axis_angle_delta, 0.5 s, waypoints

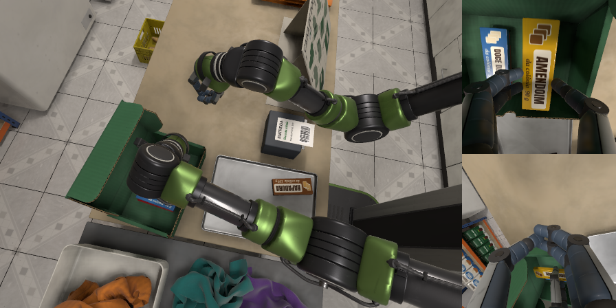R 723 -147 169, 29 -8 -95, -92 24 -30, 0, tips 0 -1 143, 12 2 144, -12 1 145. L 757 42 89, 16 -1 -99, -11 -99 -1, 39, tips 0 26 145, 12 -31 147, -12 -30 146. Base. Camera 590 201 727, 3 -34 -94, -97 -24 5

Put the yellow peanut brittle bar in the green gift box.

right position: 0.0 0.0 0.0; thumb: 0.0 1.9 -1.2; index: 0.0 -1.2 -0.6; middle: 0.0 -1.5 -0.8
left position: 0.2 0.0 -3.4; rotation: -0.44 -0.89 0.11 0.3; gripper: 2.5; thumb: 0.0 -1.6 -0.5; index: 0.0 1.5 -0.3; middle: 0.0 1.4 -0.3
base: 0.0 0.0 0.0
